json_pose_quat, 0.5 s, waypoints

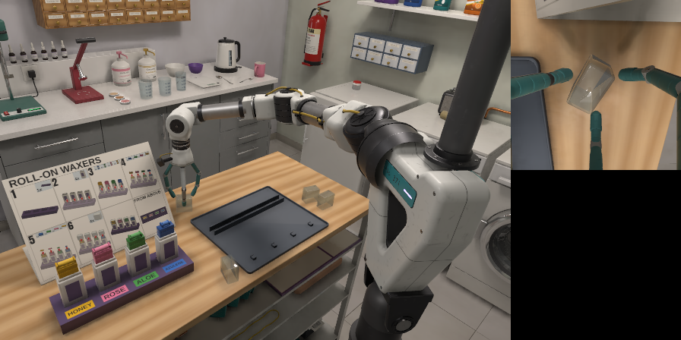R 481 -614 50, 0 0 -100, 11 -99 0, 64, tips 0 -39 200, 33 19 200, -33 19 199. Base. Camera 395 517 811, -13 -86 -49, -99 11 6
{"arm": {"position": [0.481, -0.614, 0.050], "rotation": [0.000, -0.998, -0.055, 0.000], "gripper": 0.064, "thumb": [0.000, -0.039, 0.200], "index": [0.033, 0.019, 0.200], "middle": [-0.033, 0.019, 0.199]}, "base": [0.000, 0.000, 0.000]}

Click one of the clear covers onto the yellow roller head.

{"arm": {"position": [0.480, -0.614, 0.049], "rotation": [-0.003, -0.999, -0.051, 0.002], "gripper": 0.047, "thumb": [0.000, -0.029, 0.200], "index": [0.025, 0.014, 0.200], "middle": [-0.026, 0.016, 0.199]}}
